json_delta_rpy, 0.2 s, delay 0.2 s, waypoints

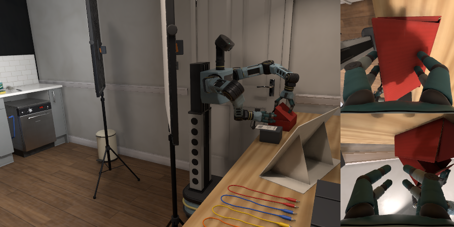R 443 -80 919, 87 48 -12, -48 88 1, 24, tips 19 -20 131, 19 20 131, -19 19 131, -19 -19 131. L 477 101 939, -19 2 -98, 98 -10 -19, 80, tips 19 49 132, 19 -47 132, -19 -48 132, -19 48 132. Base. Camera 710 -1805 1392, -50 83 -25, 86 51 -4

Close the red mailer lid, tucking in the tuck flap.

{"right": {"position": {"x": -0.6, "y": 0.5, "z": 0.6}, "grip": 0.22, "thumb": {"thumb_x": 0.0, "thumb_y": -0.1, "thumb_z": 0.1}, "index": {"index_x": 0.0, "index_y": 1.3, "index_z": 0.0}, "middle": {"middle_x": 0.0, "middle_y": -0.1, "middle_z": 0.0}, "ring": {"ring_x": 0.0, "ring_y": -0.8, "ring_z": -0.1}}, "left": {"position": {"x": -2.7, "y": 0.7, "z": -4.0}, "rotation": {"roll": 0.0, "pitch": -2.0, "yaw": 0.0}, "grip": 0.58, "thumb": {"thumb_x": 0.0, "thumb_y": -0.4, "thumb_z": 0.2}, "index": {"index_x": 0.0, "index_y": 5.5, "index_z": 0.2}, "middle": {"middle_x": 0.0, "middle_y": 4.4, "middle_z": 0.2}, "ring": {"ring_x": 0.0, "ring_y": -3.2, "ring_z": 0.3}}, "base": {"forward": 0.2, "left": 0.1, "turn_left": 0.0}}
